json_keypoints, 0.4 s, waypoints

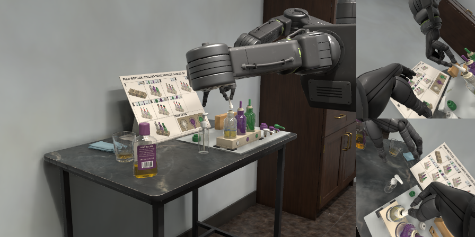R 449 13 197, -16 -6 -98, 92 34 -17, 0, tips 13 29 104, 14 45 106, 6 36 57, -8 35 51, -18 34 47. L 476 136 220, 47 -43 -77, -57 51 -64, 80, tips 13 7 104, 18 -86 105, 3 -85 106, -11 -86 103, -24 -86 87. Base. Camera -310 1153 397, 65 -73 -20, -75 -66 -1
{"right": {"points": [468.9, 20.7, 314.9, 440.2, 9.8, 198.5, 458.7, 16.5, 195.0], "thumb": [13.5, 29.3, 104.3], "index": [14.3, 44.8, 105.8], "middle": [5.6, 36.3, 57.0], "ring": [-7.9, 34.5, 51.5], "little": [-18.1, 33.9, 46.6]}, "left": {"points": [418.7, 187.9, 312.3, 447.0, 161.7, 188.1, 504.3, 110.6, 252.2], "thumb": [12.7, 6.9, 104.4], "index": [18.2, -86.0, 105.3], "middle": [3.5, -85.4, 105.7], "ring": [-10.9, -85.5, 102.5], "little": [-23.5, -85.6, 87.0]}, "base": [0.0, 0.0, 0.000]}

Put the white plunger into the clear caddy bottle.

{"right": {"points": [467.9, 16.9, 309.1, 439.7, 10.2, 192.2, 458.7, 17.2, 189.0], "thumb": [14.5, 35.0, 102.6], "index": [15.0, 39.0, 103.9], "middle": [5.6, 36.4, 56.9], "ring": [-8.0, 34.6, 51.4], "little": [-17.9, 34.0, 46.6]}, "left": {"points": [418.6, 187.8, 312.2, 447.1, 161.5, 188.1, 504.2, 110.5, 252.2], "thumb": [13.3, 7.2, 104.6], "index": [18.1, -86.0, 105.4], "middle": [3.5, -85.5, 105.7], "ring": [-10.9, -85.7, 102.5], "little": [-23.4, -85.7, 87.4]}, "base": [-0.1, -0.2, 0.000]}
